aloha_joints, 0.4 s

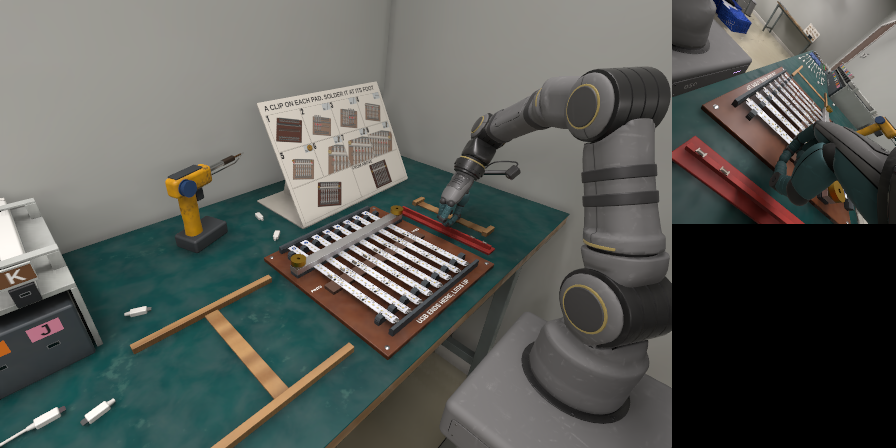R joints 29 20 -8 101 33 84 -133, 383 -132 31, 0 0 -100, 8 100 0, 0, tips 15 33 90, 16 44 91, 5 37 55. Torso joints 378. Base. Camera 58 531 450, 62 -59 -52, -68 -73 2
[0.505, 0.341, -0.146, 1.754, 0.582, 1.461, -2.330, 0.00, 0.015, 0.033, 0.090, 0.016, 0.044, 0.091, 0.005, 0.037, 0.055, 0.378, 0.000, 0.000, 0.000]

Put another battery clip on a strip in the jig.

[0.327, 0.309, -0.031, 1.789, 0.652, 1.309, -2.107, 0.00, 0.016, 0.036, 0.089, 0.016, 0.042, 0.090, 0.005, 0.037, 0.055, 0.378, 0.000, 0.000, 0.000]
